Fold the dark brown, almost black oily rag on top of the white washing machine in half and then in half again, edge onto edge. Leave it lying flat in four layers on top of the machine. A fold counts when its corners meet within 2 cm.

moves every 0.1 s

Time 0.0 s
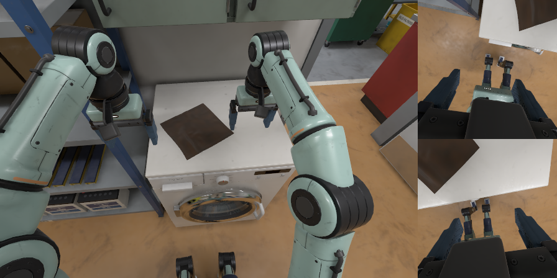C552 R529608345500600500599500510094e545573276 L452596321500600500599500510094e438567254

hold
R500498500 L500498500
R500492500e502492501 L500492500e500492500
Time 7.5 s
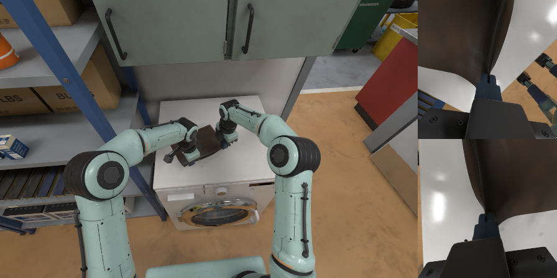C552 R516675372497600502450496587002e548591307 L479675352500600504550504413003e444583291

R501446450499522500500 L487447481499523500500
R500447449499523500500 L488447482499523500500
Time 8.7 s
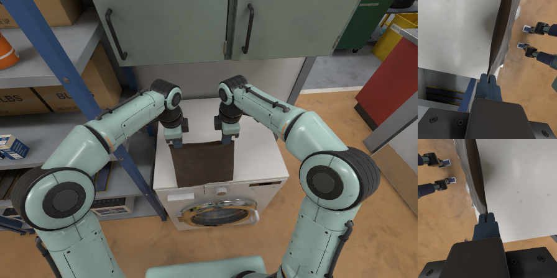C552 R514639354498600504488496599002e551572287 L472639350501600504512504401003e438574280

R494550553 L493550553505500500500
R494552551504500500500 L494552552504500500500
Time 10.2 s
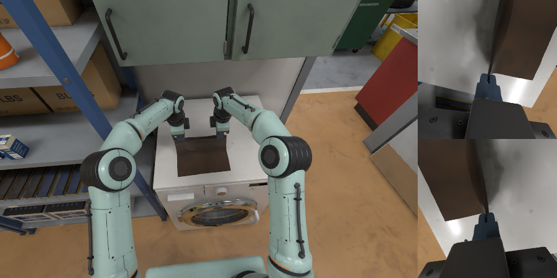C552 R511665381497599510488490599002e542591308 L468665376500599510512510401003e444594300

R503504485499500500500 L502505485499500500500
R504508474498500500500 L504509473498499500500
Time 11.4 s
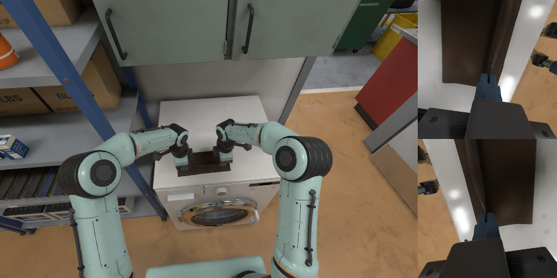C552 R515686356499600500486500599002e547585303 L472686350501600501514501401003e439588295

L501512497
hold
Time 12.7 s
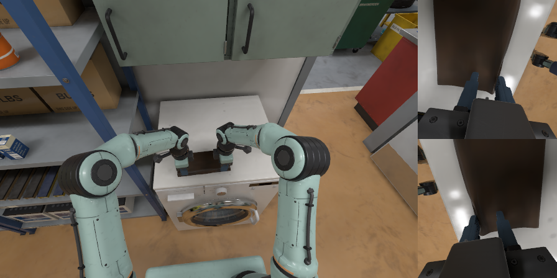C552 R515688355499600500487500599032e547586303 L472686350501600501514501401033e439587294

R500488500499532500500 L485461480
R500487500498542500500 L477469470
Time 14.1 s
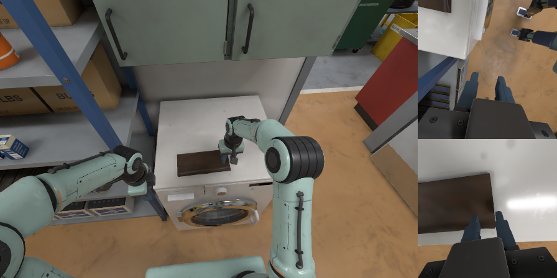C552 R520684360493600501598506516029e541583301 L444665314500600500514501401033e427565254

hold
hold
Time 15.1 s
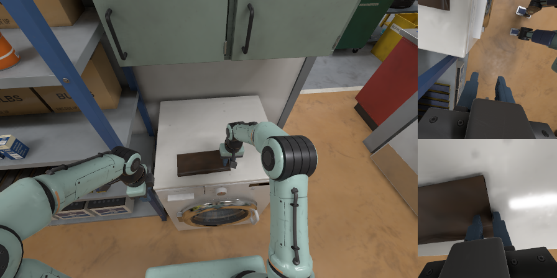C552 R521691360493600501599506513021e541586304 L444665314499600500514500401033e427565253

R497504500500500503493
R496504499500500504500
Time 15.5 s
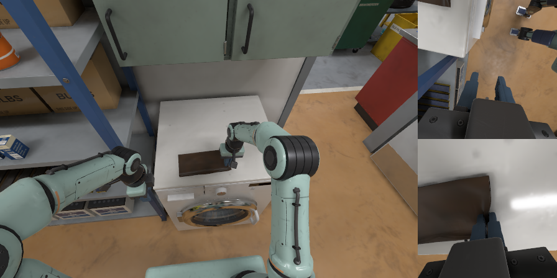C552 R520691360490600501599509513008e542586304 L444665314499600500514500401033e427565253

R493504499499500505495
R491504499499500506500
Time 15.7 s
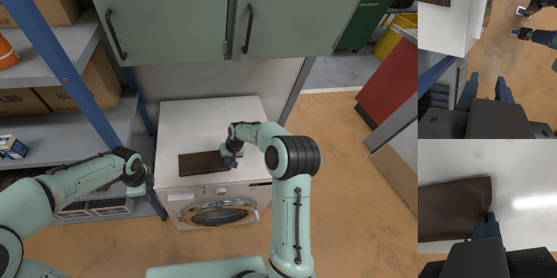C552 R520691360488599500598511513005e543586304 L444665314499600500514500401033e427565253

R492504499
hold
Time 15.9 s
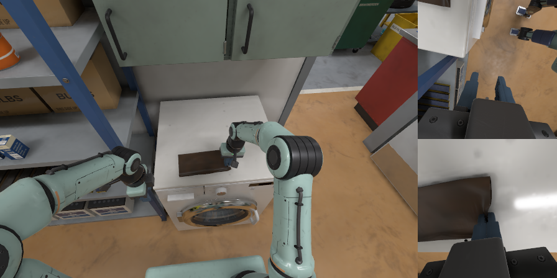C552 R519691360486599500598513513005e543586304 L444665314499600500514500401033e426565253

R492504499500500503500
hold
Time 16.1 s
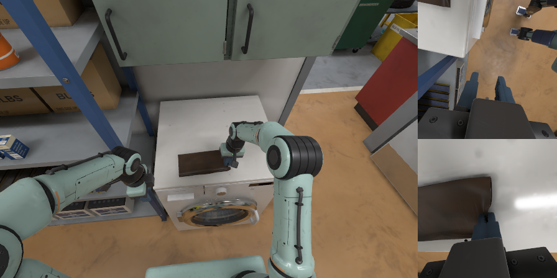C552 R519691360486599500598514513005e544586304 L444665314499600500514500401033e427565253

hold
hold
R494499499
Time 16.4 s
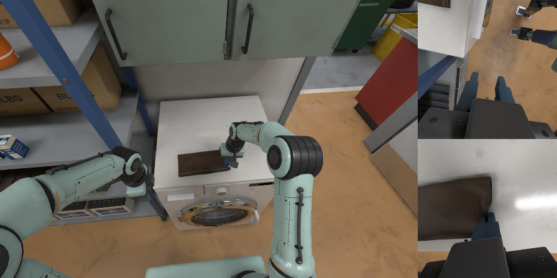C552 R519691360486599500598514513005e544586304 L444665314499600500514500401033e427565253

R492492499
R489480498
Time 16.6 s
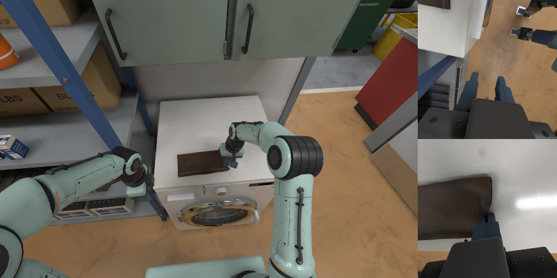C552 R518690360485599500598515513004e544586304 L444665313499600500514500401033e427565253

R488468498500500499500 L500500500
R482460498501500494500
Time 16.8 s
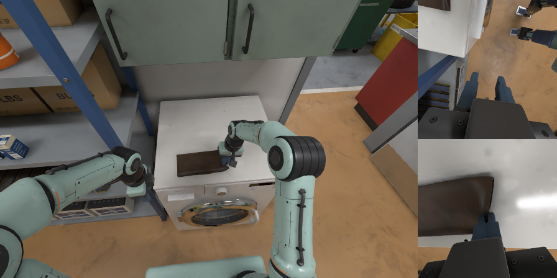C552 R516686360484599500598516513004e544584302 L444665313500600500514500401033e427565253

R475458497501499489500
R469461496502500487500
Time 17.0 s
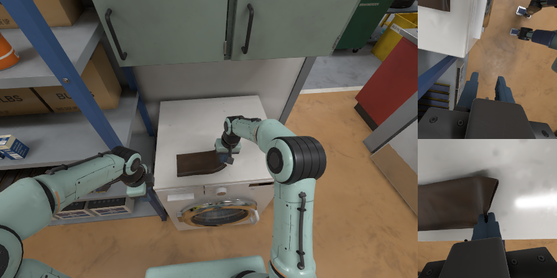C552 R513680359488599500598512513004e541581300 L444665314499600500514500401033e427565253

R468467496502500487500
R476478496
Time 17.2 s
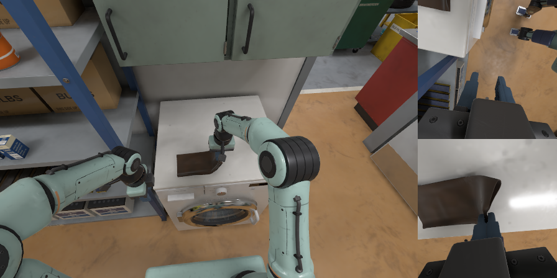C552 R508674359495600501599505514004e536579297 L444665314500600500514500401033e427565253

R486488498
R494495499500500498500
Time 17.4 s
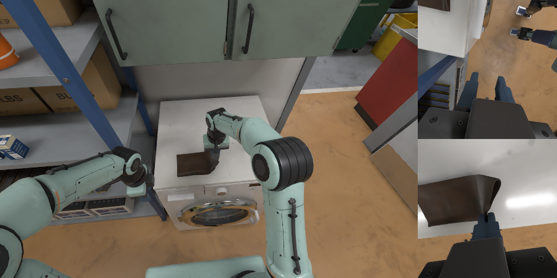C552 R505672358499600502599501514004e533579296 L444665313500600500514500401033e427565253

hold
hold
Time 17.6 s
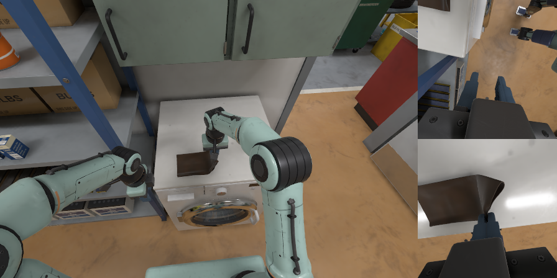C552 R504671358499600502599500514004e533579296 L444665313499600500514500401033e427565253

hold
hold
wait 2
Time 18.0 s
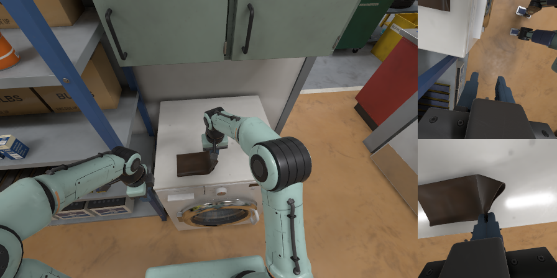C552 R504671358499600502599500514004e533579296 L444665313499600500514500401033e427565253

R489497498
R477494497
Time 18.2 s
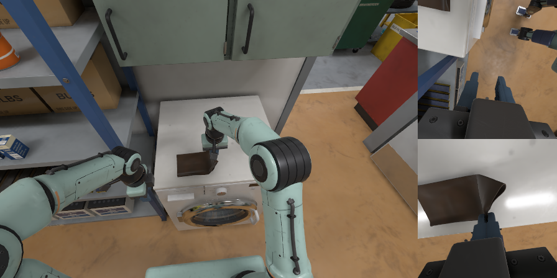C552 R503671358499600502599500514004e532579296 L444665313499600500514500401033e427565253

R461493495
R450495493
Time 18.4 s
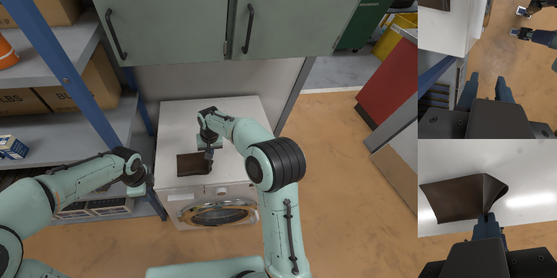C552 R498670357500600502599500514004e530579296 L444665313499600500514500401033e427565253

R444503492
R441511492
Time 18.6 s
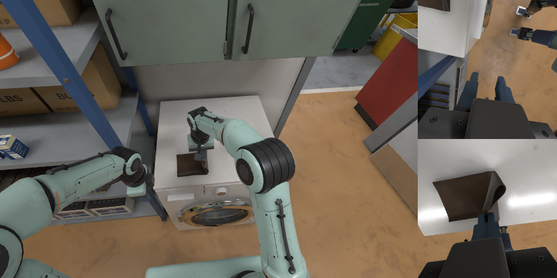C552 R489670356500600502599500514004e526580296 L444665313499600500514500401033e427565253

R443522492
R447530493
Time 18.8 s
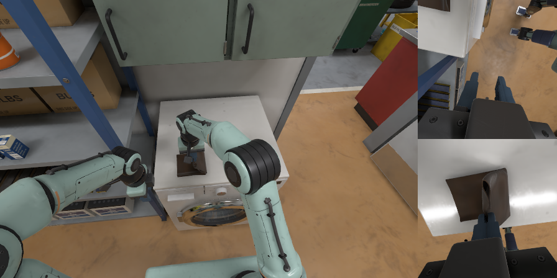C552 R480673355500600501599500514004e520583297 L444665313499600500514500401033e427565253

R455535494
R463537495
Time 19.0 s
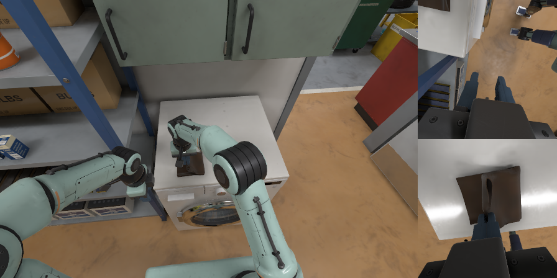C552 R474679354500600501599500514004e515587298 L444665313499600500514500401033e427565253

R473534496
R481529497
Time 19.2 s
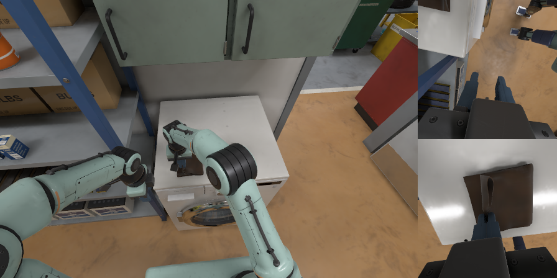C552 R469684353500600501599500514004e511590299 L444665313499600500514500401033e427565253

R489519498
hold
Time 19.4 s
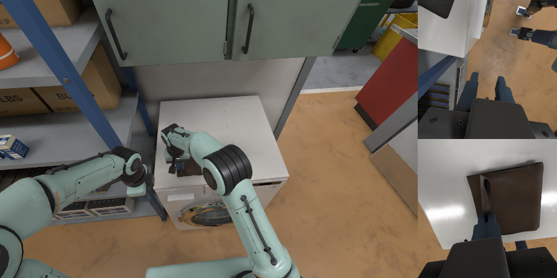C552 R468687353500600502599500514004e509593300 L444665313499600500514500401033e427565253

hold
hold
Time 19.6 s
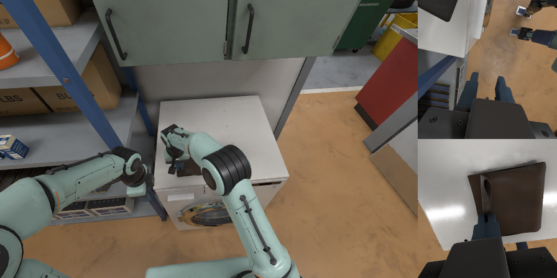C552 R467687353499600502599500514004e508593300 L444665313499600500514500401033e427565253

hold
R500500500500500500522
hold
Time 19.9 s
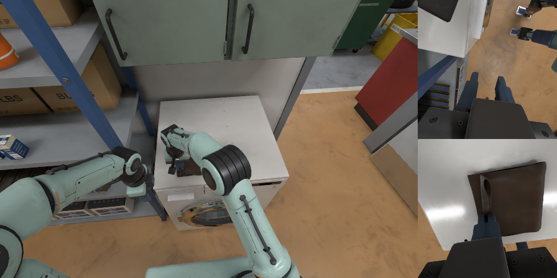C552 R467687353499600502599500514010e508593300 L444665313500600500514500401033e427565253

hold
hold
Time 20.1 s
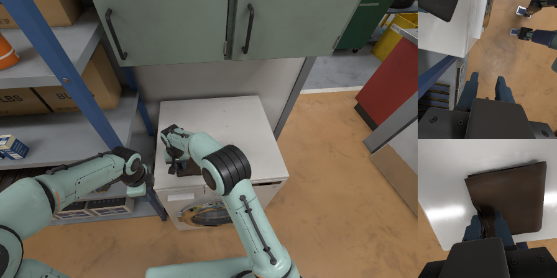C552 R467687353499600502599500514026e508593300 L444665313500600500514500401033e427565253

R501499500
R503490501500498500500
R506482501499494500500
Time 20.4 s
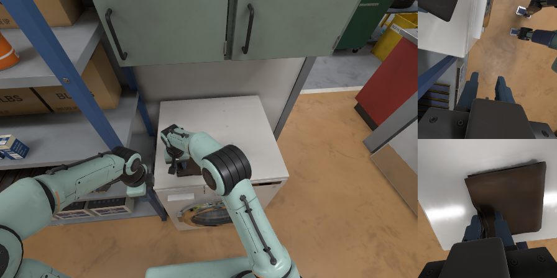C552 R467687353499600502599500514026e509593300 L444665313500600500514500401033e427565253

R512479502499488501500
R518482503499482502500
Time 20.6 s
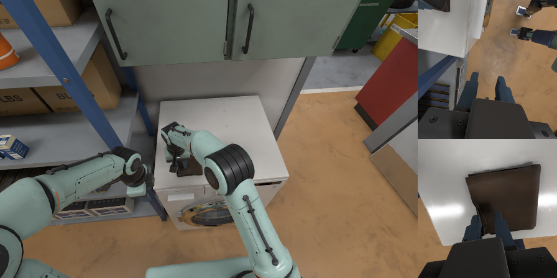C552 R468684353499600501598501518026e510591300 L444665313500600500514500401033e427565253

R524491504498478502500
R525500504498476503500
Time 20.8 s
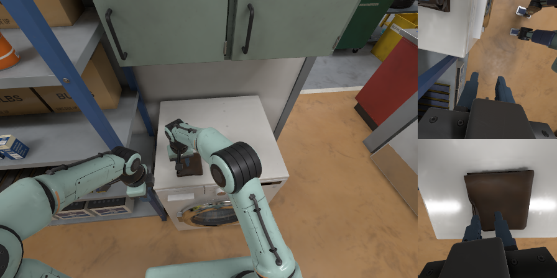C552 R472681354498600501596502529026e514589300 L444665313500600500514500401033e427565253

R522511504497477502500
R517519503498480502500
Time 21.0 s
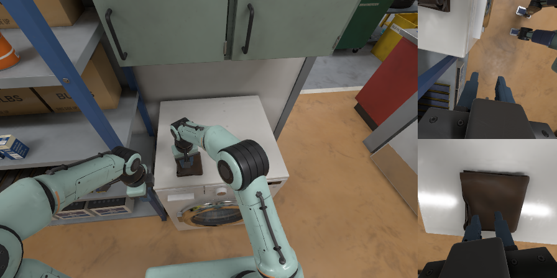C552 R475682354496600499591504540026e518589302 L444665313500600500514500401033e427565253

R510522501
R505521500
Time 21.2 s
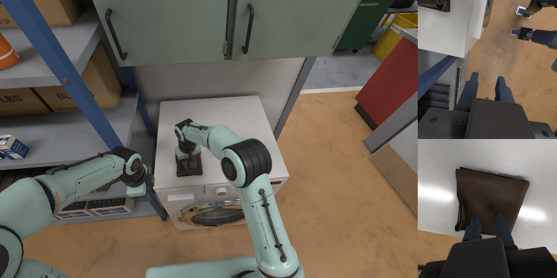C552 R478685355496600497587505549026e519591304 L444665313500600500514500401033e427565253

R502517500500497500500
R500512500500499500515
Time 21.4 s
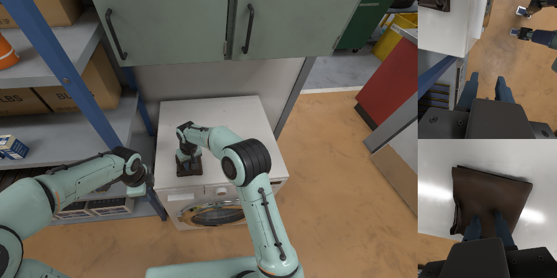C552 R478688354496600497586505551026e519592304 L444665313500600500514500401033e427565253

R497507499
R494504497500500500519
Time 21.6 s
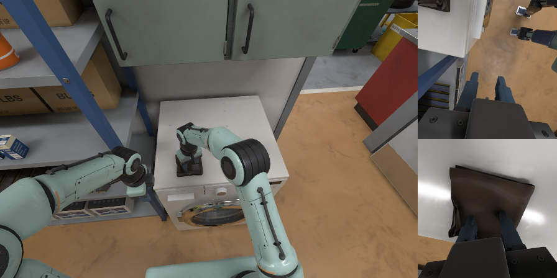C552 R478690355496600497586505551041e519593305 L444665313499600500514500401033e427565253

R491501495
R490502493500500500516
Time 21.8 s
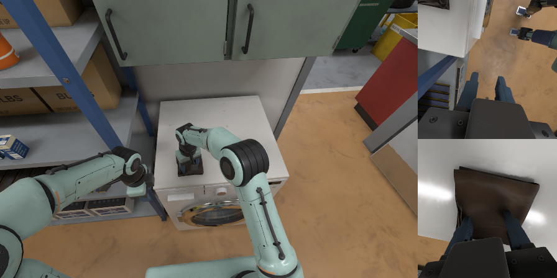C552 R477690354496600498586505551057e518593305 L444665314499600500514500401033e427565253

R488501492
R489501493499500500515
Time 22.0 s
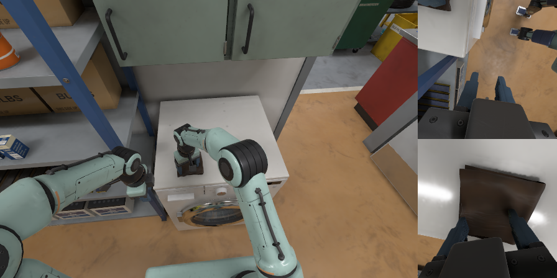C552 R475690353496600498586504551073e517592304 L444665313499600500514500401033e427565253

R488501492
R489501493
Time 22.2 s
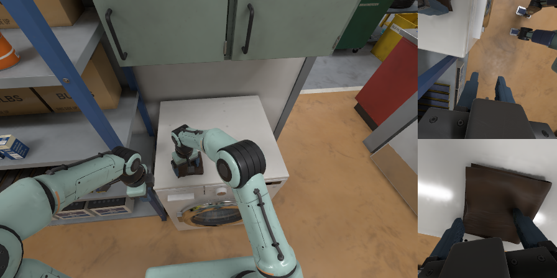C552 R474690352496600497586504551088e516593304 L444665313499600500514500401033e427565253

hold
R494501497500500501500
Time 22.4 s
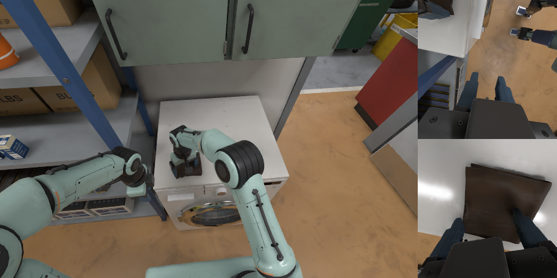C552 R472690351497600497586504551088e515593303 L444665313499600500514500401033e427565253

hold
hold
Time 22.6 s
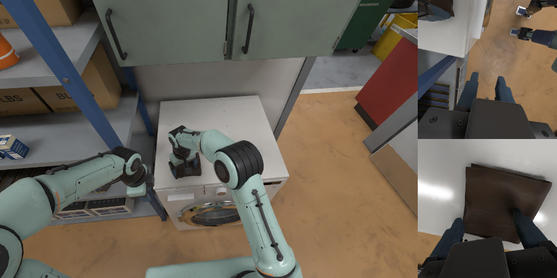C552 R472690351496600498586504551088e515593303 L444665313499600500514500401033e427565253

hold
R499491499
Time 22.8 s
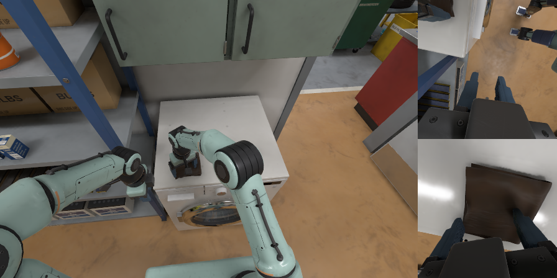C552 R472690351496600498586504551088e515592303 L444665313499600500514500401033e427565253

R499480499
R500465500
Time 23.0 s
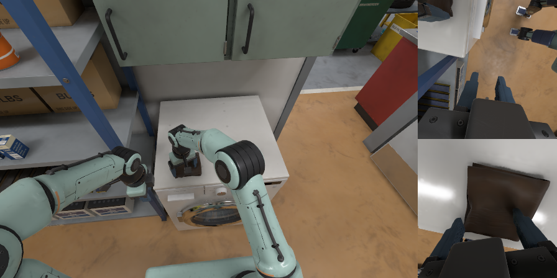C552 R472687351496600497586505551087e516592303 L444665313500600500514500401033e427565253

R502453501
R504446501
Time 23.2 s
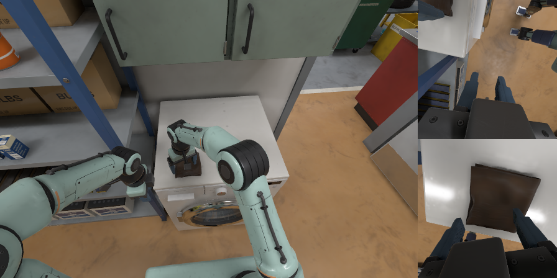C552 R472680351496600497586505551087e517589301 L444665313500600500514500401033e427565253

R506443502
R507445502
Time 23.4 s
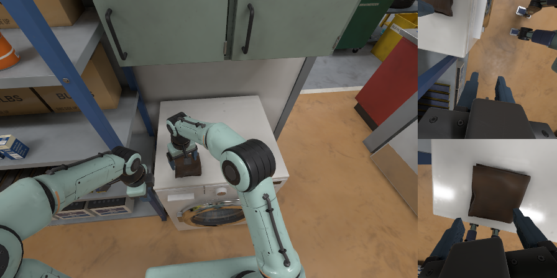C552 R473671351496600497586505551087e519586299 L444665313500600500514500401033e427565253

R507450503
R506465502
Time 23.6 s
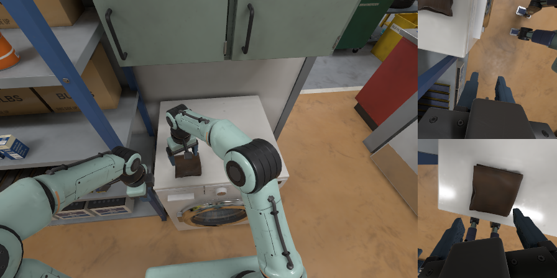C552 R474663352496600497586505551087e521583298 L444665313500600500514500401033e427565253

R504480501
R502492500
